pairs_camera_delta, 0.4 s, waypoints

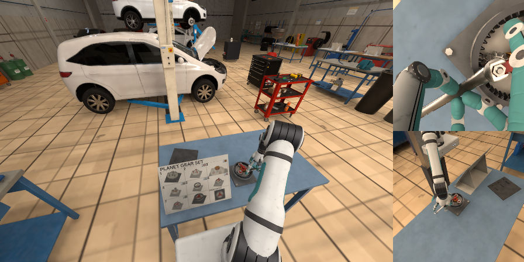R 428 272 945, -4 89 46, -13 -46 88, 11, tips 0 -13 133, 89 -29 145, 7 11 133, -9 11 133, -89 -29 145. Base. Camera 883, 0 -78 -63

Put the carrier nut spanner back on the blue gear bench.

position x=+0 y=+3 z=-3 rotation rx=+0.4 ry=+2.7 rz=+2.2 grip=-11 thumb thumb_x=+0 thumb_y=+9 thumb_z=-8 index index_x=+0 index_y=+0 index_z=+0 middle middle_x=+2 middle_y=-5 middle_z=-2 ring ring_x=+0 ring_y=-4 ring_z=-1 little little_x=-1 little_y=-1 little_z=-1 | base forward=+0 left=+0 turn_left=+0.0
